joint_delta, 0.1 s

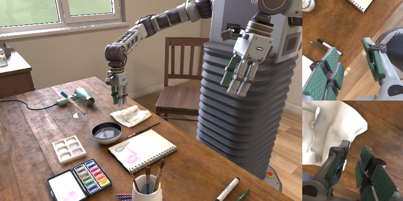R joints 54 56 -68 97 -110 84 -152, 559 -312 62, 0 0 -100, 18 -98 0, 23. L joints 87 71 -79 130 -92 82 -156, 472 221 289, 21 -15 -97, -57 -82 0, 45. Torso joints 355. Camera 1019 552 535, -54 -72 -44, -80 61 -2

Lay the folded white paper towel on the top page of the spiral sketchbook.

R499501499499500498492500
